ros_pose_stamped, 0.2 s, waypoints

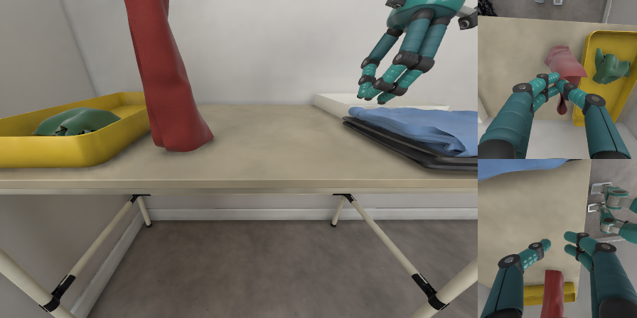R 488 -220 122, 0 26 -97, -100 8 2, 20, tips 0 -19 145, 12 18 147, -12 18 147. L 543 128 294, 0 -1 -100, 0 100 -1, 0, tips 0 6 146, 12 -5 148, -12 -4 147. Base. Head 0 29. Camera 187 0 157, 88 0 -48, 0 -100 0
right_pose: {position: {x: 0.4880, y: -0.2205, z: 0.1224}, orientation: {x: -0.672, y: 0.729, z: 0.097, w: 0.088}}
right_gripper: {position: 0.0198}
right_thumb: {thumb_x: 0.0000, thumb_y: -0.0187, thumb_z: 0.1454}
right_index: {index_x: 0.0115, index_y: 0.0181, index_z: 0.1467}
right_middle: {middle_x: -0.0115, middle_y: 0.0183, middle_z: 0.1468}
left_pose: {position: {x: 0.5426, y: 0.1279, z: 0.2935}, orientation: {x: 0.002, y: -1.000, z: 0.003, w: 0.001}}
left_gripper: {position: 0.0000}
left_thumb: {thumb_x: 0.0000, thumb_y: 0.0063, thumb_z: 0.1456}
left_index: {index_x: 0.0115, index_y: -0.0046, index_z: 0.1480}
left_middle: {middle_x: -0.0115, middle_y: -0.0038, middle_z: 0.1467}
base: {forward: 0.0000, left: 0.0000, turn_left: 0.000}
head: {pan: 0.002, tilt: 0.500}

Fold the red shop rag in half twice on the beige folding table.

right_pose: {position: {x: 0.4880, y: -0.2206, z: 0.1223}, orientation: {x: -0.672, y: 0.729, z: 0.097, w: 0.088}}
right_thumb: {thumb_x: 0.0000, thumb_y: -0.0188, thumb_z: 0.1453}
right_index: {index_x: 0.0115, index_y: 0.0180, index_z: 0.1467}
right_middle: {middle_x: -0.0115, middle_y: 0.0191, middle_z: 0.1469}
left_pose: {position: {x: 0.5426, y: 0.1189, z: 0.2885}, orientation: {x: 0.002, y: -1.000, z: 0.003, w: 0.001}}
left_thumb: {thumb_x: 0.0000, thumb_y: -0.0104, thumb_z: 0.1370}
left_index: {index_x: 0.0115, index_y: 0.0097, index_z: 0.1414}
left_middle: {middle_x: -0.0115, middle_y: 0.0081, middle_z: 0.1408}
head: {pan: 0.002, tilt: 0.501}
